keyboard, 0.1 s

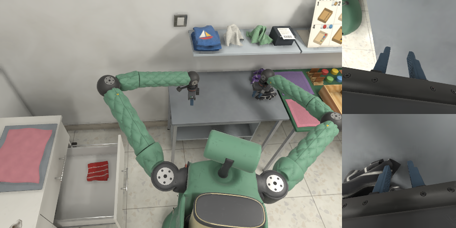R 672 1365 1236, -6 100 3, -100 -6 5, 36. L 180 1268 1086, 9 100 -1, 9 0 100, 37. Base. Camera 2120, 2 79 61, 100 -3 0

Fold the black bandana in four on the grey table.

R> d1 f2
